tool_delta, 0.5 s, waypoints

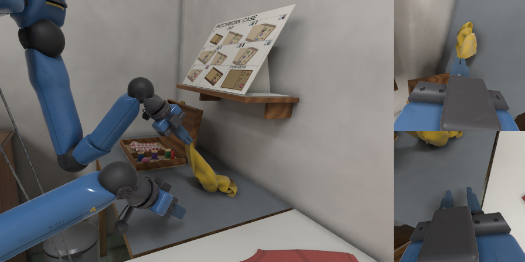R -37 361 571, 47 65 61, 79 0 -61, 36. L -18 223 767, 62 72 32, -54 68 -50, 2. Base. Camera 420, 2 24 97, 100 -6 0

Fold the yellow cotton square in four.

R501500500499500499500 L500499499500500500498 B500500500
